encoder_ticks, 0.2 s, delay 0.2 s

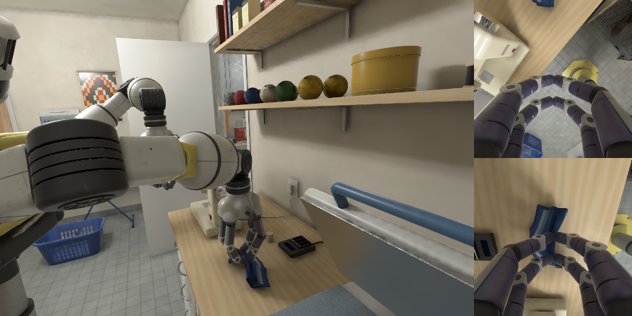R joints 105 7 -113 69 -69 76 40, 804 -20 81, 1 0 -100, -96 -30 -1, 0, tips 29 -10 235, 29 14 235, -29 12 235, -29 -11 235. L joints 136 36 -114 118 -55 79 -54, 518 196 301, 0 -1 -100, -57 -82 0, 0, tips 29 12 231, 29 -8 231, -29 -10 230, -29 10 230. Torso joints 583. Camera 713 -764 592, 12 97 -21, 99 -13 -6
3242,2127,759,2836,1265,2910,2498,0,29,-10,235,29,14,235,-29,12,235,-29,-11,235,3598,2456,747,3385,1423,2949,1429,0,29,12,231,29,-8,231,-29,-10,230,-29,10,230,583

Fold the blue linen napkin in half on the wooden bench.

3248,2159,736,2925,1261,2871,2543,0,29,22,218,29,-30,211,-29,-31,210,-29,32,210,3599,2455,747,3384,1424,2951,1429,0,29,9,229,29,-1,228,-29,-3,227,-29,2,227,582
